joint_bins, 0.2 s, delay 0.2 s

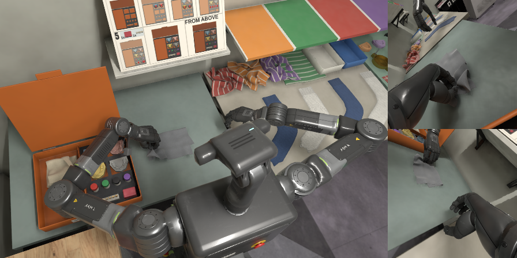R joints 100 83 -107 135 -110 40 -161, 375 -228 899, 8 7 -99, 75 65 11, 45, tips 15 17 125, 21 77 125, 4 77 125, -13 78 122, -28 79 109. L joints 65 47 -71 97 102 -65 -55, 438 132 819, -1 -4 -100, 9 100 -4, 0, tips 16 -42 122, 21 -57 125, 4 -54 124, -12 -52 122, -28 -54 109. Torso joints 251. Base. Camera -114 215 1901, 46 -23 -86, -34 -94 7

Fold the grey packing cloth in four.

128 128 128 128 128 128 128 120 128 128 128 128 128 128 128 128 128 128 128 128 128 128 128 128 127 128 128 127 128 129 64 128 130 128 128 127 128 128 128 128 128 126 128 128 126 128 128 128 128 128
